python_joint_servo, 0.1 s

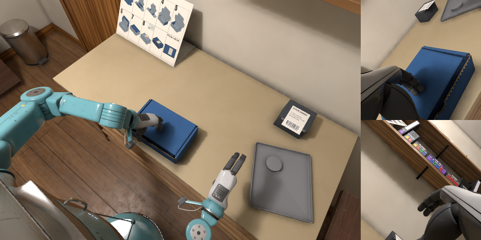R joints 37 54 -63 131 -46 -66 91, 522 -196 176, 85 3 -53, 53 2 85, 65, tips 15 7 124, 21 86 125, 4 87 125. L joints 64 39 -66 121 41 -87 57, 465 119 91, -9 2 -100, -96 25 10, 64, tips 15 -8 124, 21 -87 125, 4 -87 125. Torso joints 291. Base. Camera 257 -188 833, 39 30 -87, 62 -79 1
right.servo_j([0.648, 0.944, -1.104, 2.285, -0.802, -1.145, 1.580])
right.gripper.move(0.065)
right.move_thumb(0.015, 0.007, 0.124)
right.move_index(0.021, 0.086, 0.125)
right.move_middle(0.004, 0.087, 0.125)
left.servo_j([1.116, 0.679, -1.150, 2.113, 0.719, -1.516, 0.995])
left.gripper.move(0.064)
left.move_thumb(0.015, -0.008, 0.124)
left.move_index(0.021, -0.087, 0.125)
left.move_middle(0.004, -0.087, 0.125)
torso.move(0.291)
base.move(0.000, 0.000, 0.000)

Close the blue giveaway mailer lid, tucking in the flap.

right.servo_j([0.649, 0.944, -1.104, 2.285, -0.800, -1.144, 1.581])
left.servo_j([1.114, 0.678, -1.153, 2.108, 0.724, -1.516, 0.994])
left.move_thumb(0.016, -0.007, 0.124)
left.move_index(0.021, -0.086, 0.125)
left.move_middle(0.004, -0.086, 0.125)
